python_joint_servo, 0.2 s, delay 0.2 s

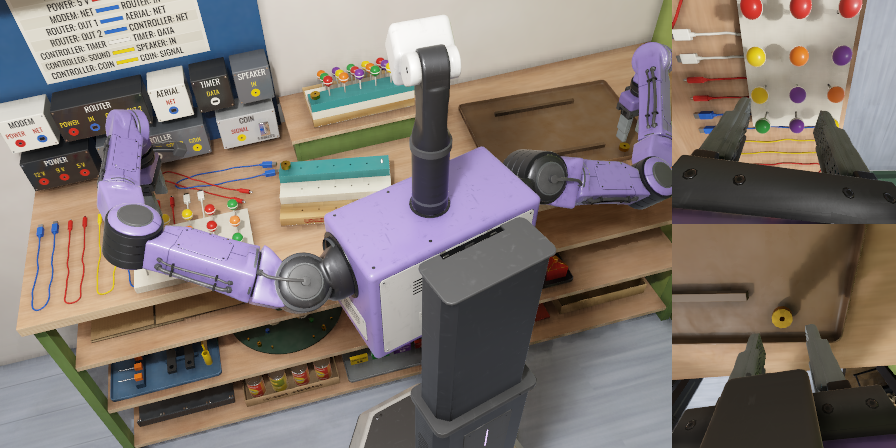R joints 147 120 62 78 -69 -138 21, 247 -736 67, 0 1 -100, -15 -99 -1, 44. L joints 128 54 48 79 82 101 -131, 561 399 170, 0 0 -100, -90 44 0, 66. Torso joints 706. Base. Camera -591 426 1159, 64 -25 -73, -46 -89 -9
right.servo_j([2.569, 2.096, 1.087, 1.364, -1.197, -2.404, 0.367])
right.gripper.move(0.044)
left.servo_j([2.227, 0.938, 0.829, 1.382, 1.425, 1.769, -2.292])
left.gripper.move(0.066)
torso.move(0.706)
base.move(0.000, 0.000, 0.000)

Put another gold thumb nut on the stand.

right.servo_j([2.590, 2.096, 1.034, 1.344, -1.253, -2.331, 0.320])
left.servo_j([2.215, 0.917, 0.848, 1.391, 1.428, 1.767, -2.059])
left.gripper.move(0.042)
